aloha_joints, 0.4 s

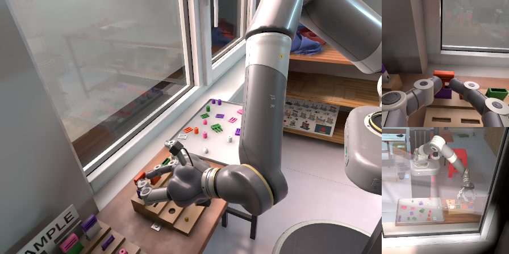R joints -15 48 46 120 85 -99 83, 589 358 108, 94 -4 -34, -4 -100 -1, 10, tips 0 -17 176, 30 110 167, 0 16 178, -30 114 166. Torso joints 731. Camera 271 692 552, 40 -72 -56, -90 -44 -8
[-0.255, 0.832, 0.804, 2.093, 1.482, -1.729, 1.456, 0.07, 0.000, -0.017, 0.176, 0.030, 0.110, 0.167, 0.000, 0.016, 0.178, -0.030, 0.114, 0.166, 0.731]

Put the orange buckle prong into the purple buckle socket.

[-0.264, 0.847, 0.793, 2.088, 1.475, -1.735, 1.468, 0.00, 0.000, -0.015, 0.174, 0.030, 0.110, 0.167, 0.000, 0.012, 0.177, -0.030, 0.113, 0.166, 0.731]
